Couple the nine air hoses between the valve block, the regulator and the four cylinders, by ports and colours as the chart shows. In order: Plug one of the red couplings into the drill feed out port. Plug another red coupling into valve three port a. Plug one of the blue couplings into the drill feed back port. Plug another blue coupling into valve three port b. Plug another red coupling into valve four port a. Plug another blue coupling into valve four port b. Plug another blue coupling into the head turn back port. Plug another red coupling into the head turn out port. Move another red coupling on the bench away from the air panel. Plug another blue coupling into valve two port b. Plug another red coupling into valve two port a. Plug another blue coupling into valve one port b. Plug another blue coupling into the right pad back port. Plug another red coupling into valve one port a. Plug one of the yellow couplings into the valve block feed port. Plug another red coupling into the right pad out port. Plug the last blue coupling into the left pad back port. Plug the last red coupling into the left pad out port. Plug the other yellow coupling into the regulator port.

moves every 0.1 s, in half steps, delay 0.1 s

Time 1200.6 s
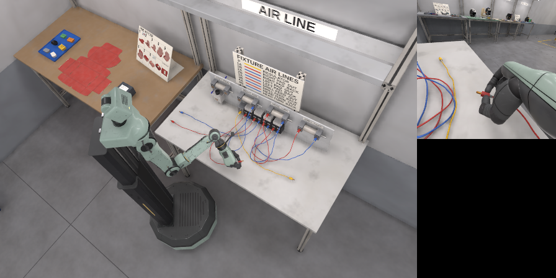C559 R474962473548587507513500401001t523540629i525567631m508554576r487551568e366936458

R484446535501486494500t501508497i501493496
R482448538501486494500t502509496i502492495
R480448540501484496500t502510495i502491494
R481452542502482498500t502511495i502490494
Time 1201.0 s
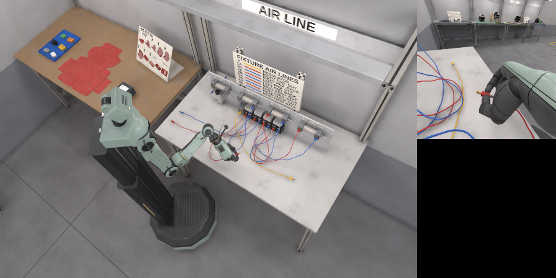C559 R470950481551585513523500403001t523541628i525567631m508554576r487551568e364936458

R481456544502482500500
R482458548502484500500t501512495i502489495
R480458550500484498500
R478460550500482498500
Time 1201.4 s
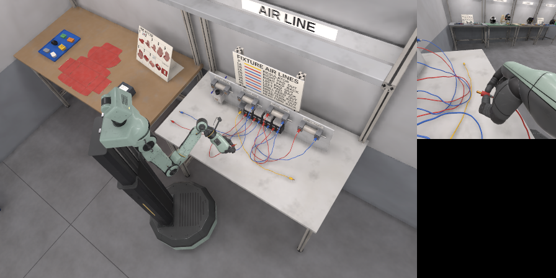C559 R466940492550584520536500407000t523541628i525567631m508554576r487551568e365936460

R479464552502482500500
R481468556502482500500
R484472558502482500500
R486478561502482500500
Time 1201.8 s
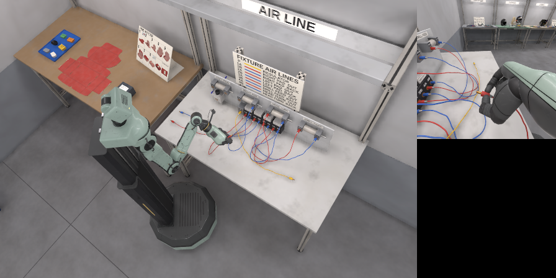C559 R461932504548584526548500412000t523541628i525567631m508554576r487551568e367935464

R491484564502480500500t502510496i502490495
R495490566502480502500t501506498i501494497r500501499
R499492565503482506500t502508497i502493496
R501494565503484508500t502507497i501494497
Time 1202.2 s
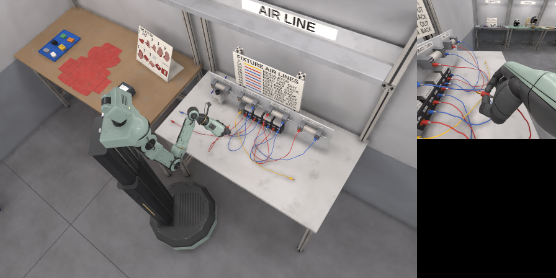C559 R459929519543584534560501420001t523541629i525567631m508554576r487552567e370934470

R503496566503484508500t502508496i501492496
R510498567503482506500t501507497i500493496
R514498567503482506500t501508497
R519498564501484508500t502509496i502491495
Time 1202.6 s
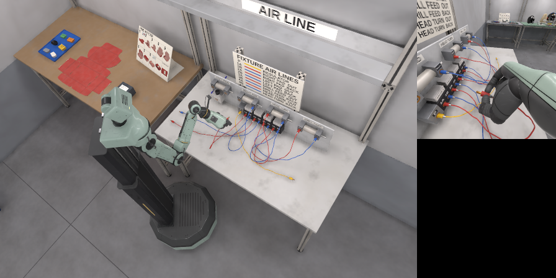C559 R460928534534585540570506428001t523541629i525567631m508554576r487552567e376931478

R525500561501486508500t502510495
R529508560501492506500t502512495i502489494
R528516558501496504500t501512494
R530520558501496504500
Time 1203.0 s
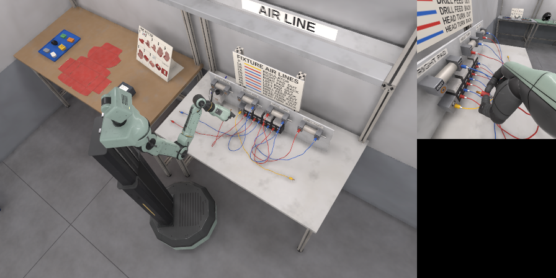C559 R465930548526587543575510434000t523541629i525567631m508554576r487552567e382927486

R534520555501496504500
R534516547501498504500
R531510541
R524504530
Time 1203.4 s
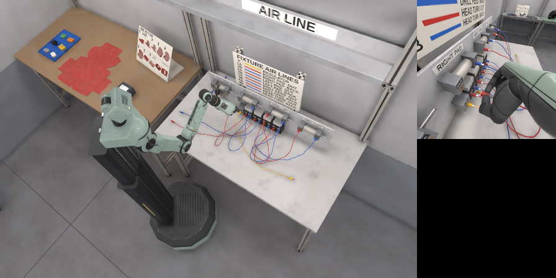C559 R472934560522588543576513436000t523541628i525567631m508554576r487552567e388922494

R516500520
R508500509t502510496i502490495
Rt501506498i501494497
Rt501505498i501495497
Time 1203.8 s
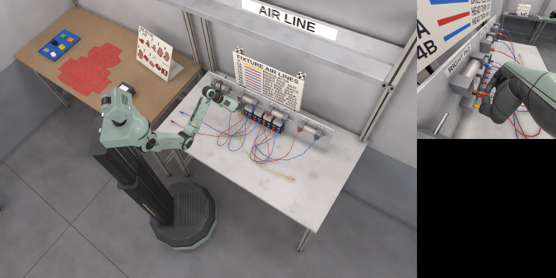C559 R475934564522587543576513436000t523541628i525567631m508554576r487552567e390921496

hold
hold
hold
hold
R502500502500498500500t501506497i501493497
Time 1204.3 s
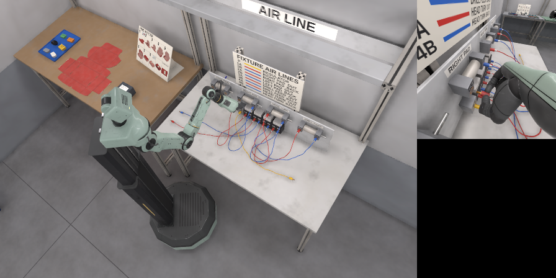C559 R476934564522587544576513436001t523541629i525567631m508554576r487552567e390921495

R505500503502496500500
R505500505502496498500t501507497
R505502505502494498500i501493496
R507502505
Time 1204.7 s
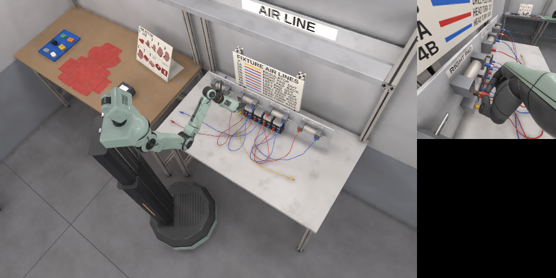C559 R476934565522587545578512438001t523541629i524567631m508554576r487552567e390921495

R507500505
R505498505
R501500504
R500500502
